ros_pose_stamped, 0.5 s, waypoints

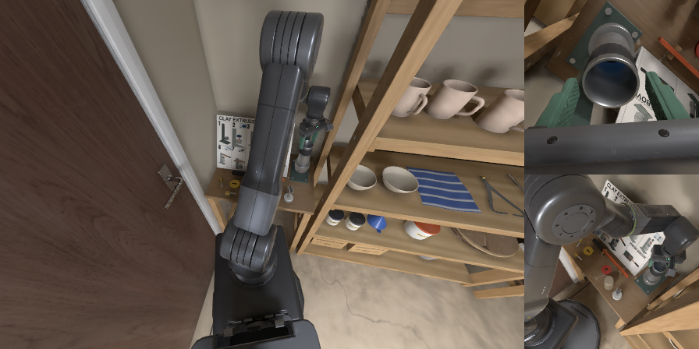R 509 -312 244, 0 0 -100, -44 90 0, 69. Camera -93 -12 794, 62 -9 -78, -14 -99 0
pose: {position: {x: 0.5087, y: -0.3118, z: 0.2443}, orientation: {x: -0.223, y: 0.975, z: -0.002, w: 0.001}}
gripper: {position: 0.0687}

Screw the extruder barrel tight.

pose: {position: {x: 0.5089, y: -0.3115, z: 0.2454}, orientation: {x: -0.671, y: 0.742, z: -0.001, w: 0.003}}
